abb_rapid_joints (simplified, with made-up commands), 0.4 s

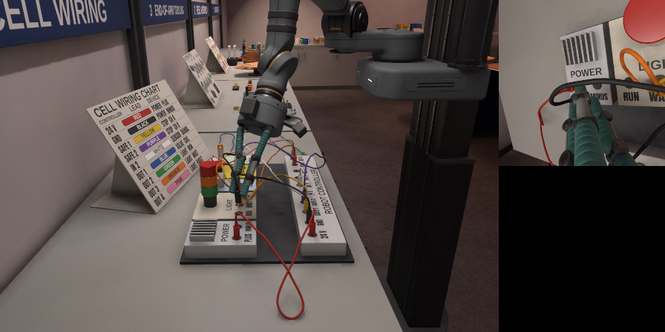R joints -2 -51 53 116 -4 -31 44, 499 426 121, 28 53 -80, 55 -77 -32, 16. Torso joints 858. Base. Camera 458 1172 475, 3 -93 -37, -100 -2 -2
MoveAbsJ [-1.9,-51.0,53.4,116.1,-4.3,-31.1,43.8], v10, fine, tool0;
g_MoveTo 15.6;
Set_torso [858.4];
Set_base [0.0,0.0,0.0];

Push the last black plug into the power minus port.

MoveAbsJ [-2.3,-50.7,57.4,113.6,-3.8,-33.3,44.8], v50, fine, tool0;
g_MoveTo 8.8;
